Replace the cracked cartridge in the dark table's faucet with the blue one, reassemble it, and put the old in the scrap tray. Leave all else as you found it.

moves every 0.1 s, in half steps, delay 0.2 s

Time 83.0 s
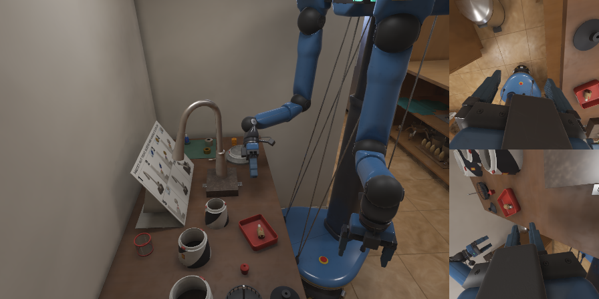C531 R522667479501568426498574568023e589624563 L585662369500600500407500536094e614621441

R486482601
R478484601
R472486600502500498500
R470488598
R470488598
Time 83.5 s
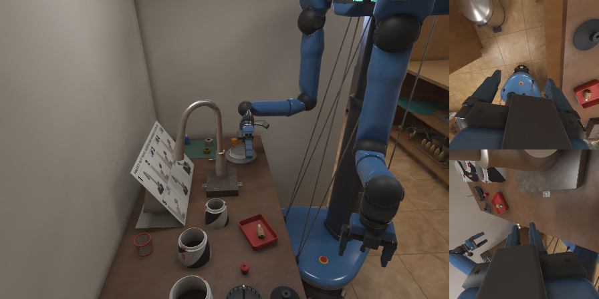C531 R518662507501570429499571570023e595623565 L585662369500600500407500536094e614621441

R472486596
R462486591504498500500
R451490588510498501500
R439490583516500501500
R431488577518500499500
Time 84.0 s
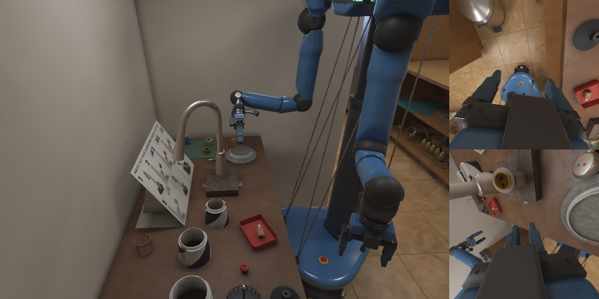C531 R508659533502573431498569573023e586624564 L585662369500600500407500536094e614621441

R428486574520500500500
R425482576522500502500
R426484574524500502500
R426486570524500500500
R424486570524500500500
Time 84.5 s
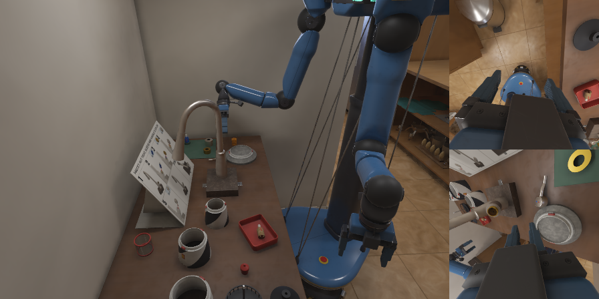C531 R488655554501584446498554584023e564620569 L585662369500600500407500536094e614621441

R424484570524500502500
R424480564524500502500
R423478560524500500500
R421474558526500500500
R421470556526500502500
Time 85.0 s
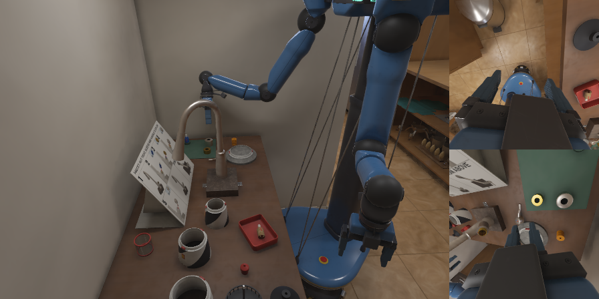C531 R467650572501594466498534594023e543610574 L585662369500600500407500536094e614621441

R419468558526500502500
R417466561526500502500
R417464559526500502500
R421464556524500502500
R438472543520500502500
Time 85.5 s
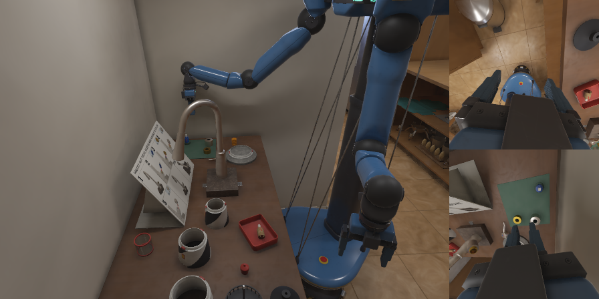C531 R444641589501599489498511599023e522592578 L585662369500600500407500536094e614621441

R457480529514500501500
R479488512
hold
R500500500502500502500
hold
